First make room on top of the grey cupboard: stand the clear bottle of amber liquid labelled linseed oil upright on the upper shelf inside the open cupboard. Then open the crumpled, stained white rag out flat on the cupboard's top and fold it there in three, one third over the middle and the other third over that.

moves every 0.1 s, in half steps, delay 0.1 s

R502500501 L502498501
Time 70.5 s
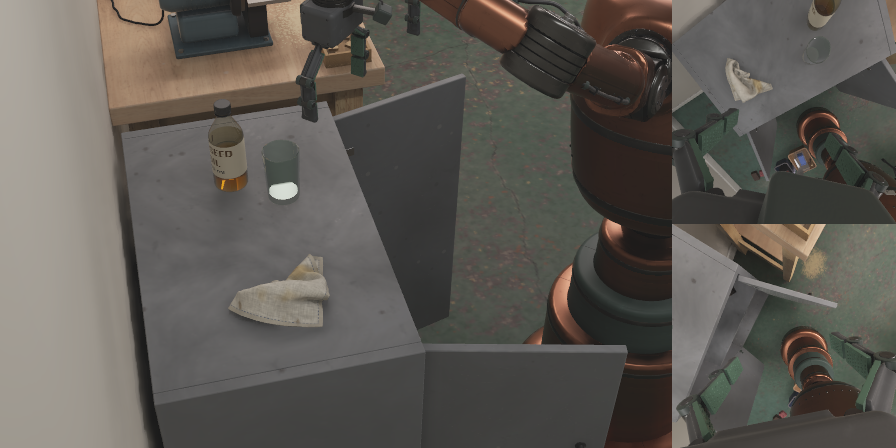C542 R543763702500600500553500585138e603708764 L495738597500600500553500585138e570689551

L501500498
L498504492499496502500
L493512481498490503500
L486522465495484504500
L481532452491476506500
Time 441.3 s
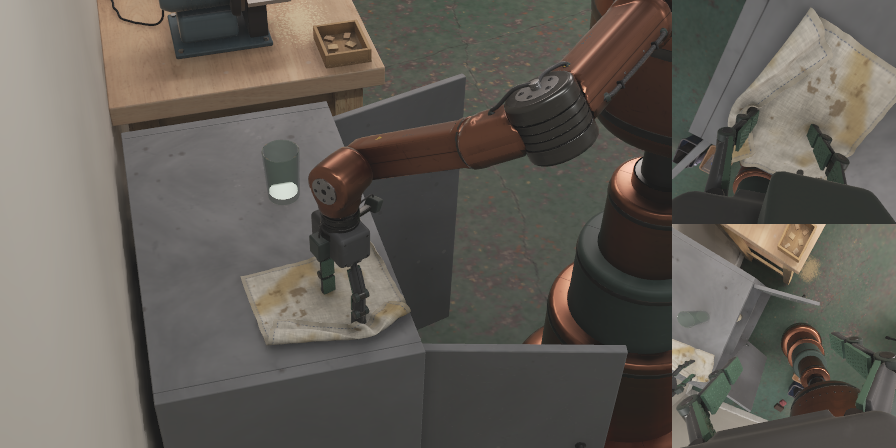C542 R543713702500600500553500585138e606666759 L497815554500600498447502585093e570702530

L506506494500500500506
L507506493
L504504493500500500505
L505506492
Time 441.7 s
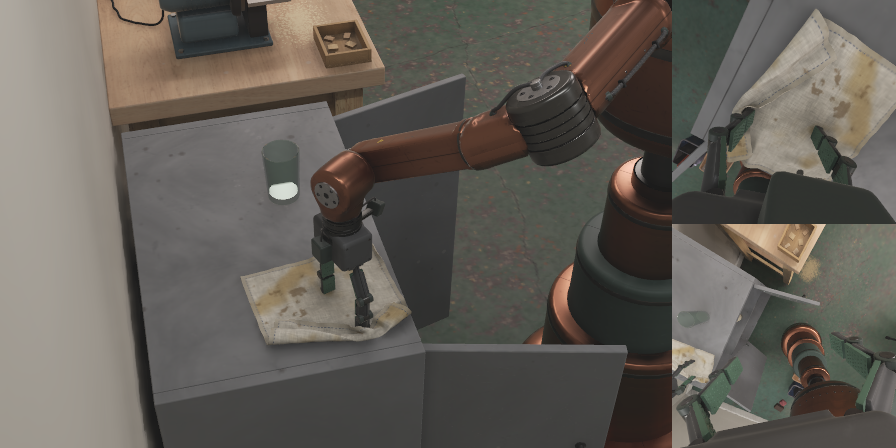C542 R543713702500600500553500585138e606666759 L498816553500600499447501585104e570702530

L504504493498500499504
L507504493
L506504494498500499504
L506506494
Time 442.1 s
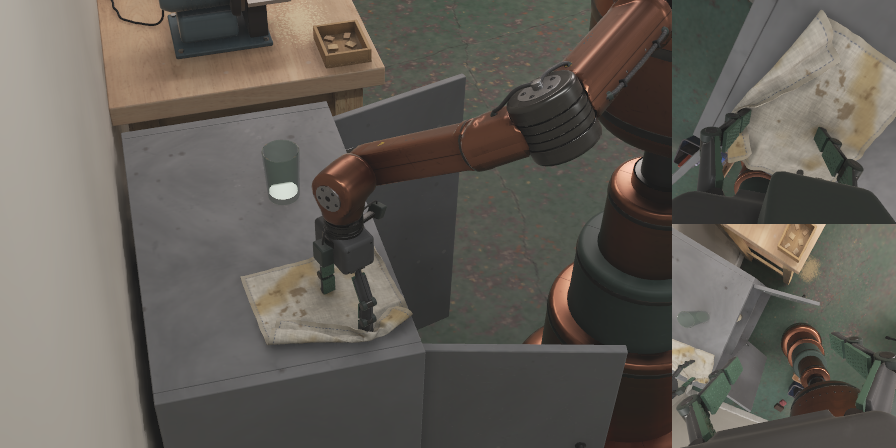C542 R543713702500600500553500585138e606666759 L499816552501600498447502585114e571702529

L503504495500500500504
L504506493
L503504495500500500504
L503504495
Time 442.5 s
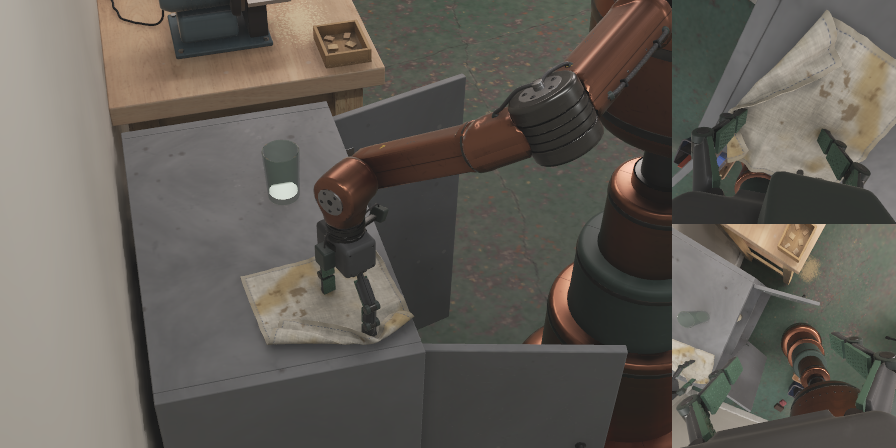C542 R543713702500600500553500585138e606666759 L499817551501600499447501585124e571702529

L502502497498500499503
hold
L501500498
L503502499
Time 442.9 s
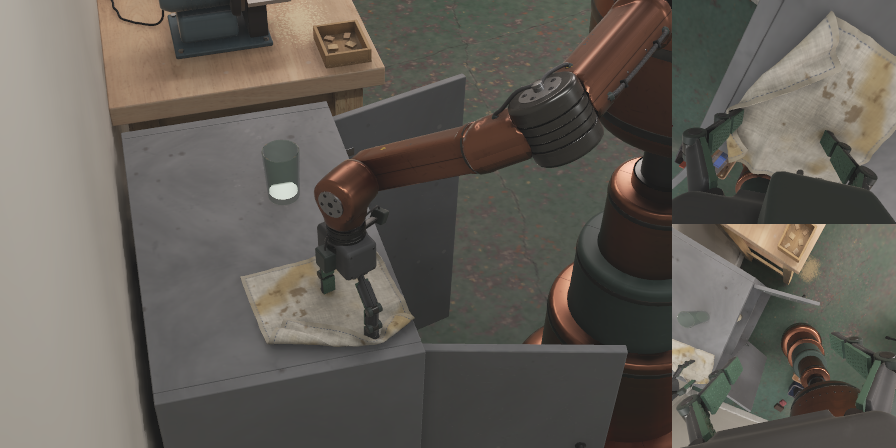C542 R543713702500600500553500585138e606666759 L499817550501600498447502585127e571702529

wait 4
L501504498
hold
hold
L501502503
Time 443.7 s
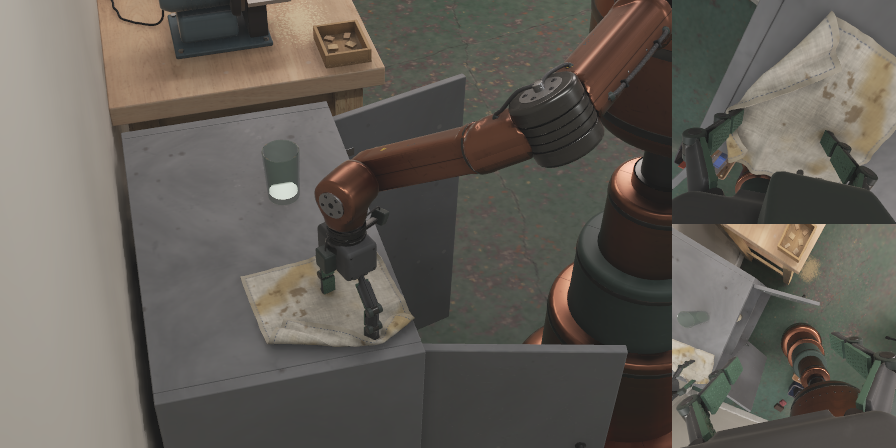C542 R543713702500600500553500585138e606666759 L499818550501600499447501585127e571702529

L498502503
L495504508
L491504511498502499500
L488504516498504499500
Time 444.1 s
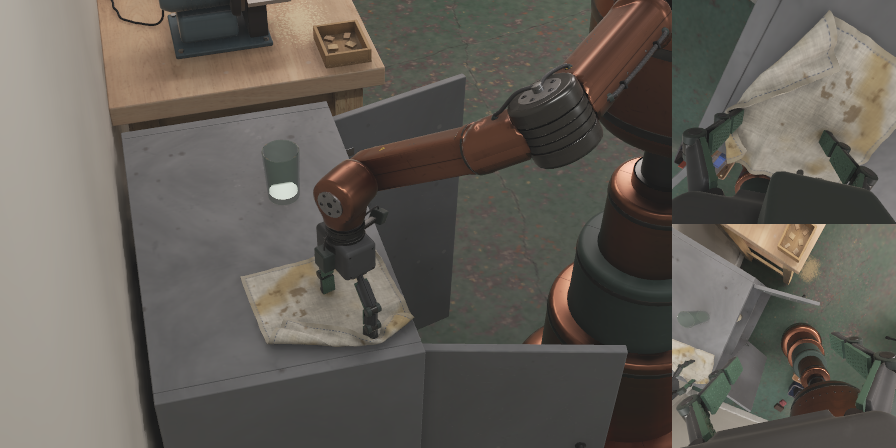C542 R543713702500600500553500585138e606666759 L498818551501600499448502585126e571703530

L484502518
L483502520500504500500
L482502522500504500500
L483502520500506500500
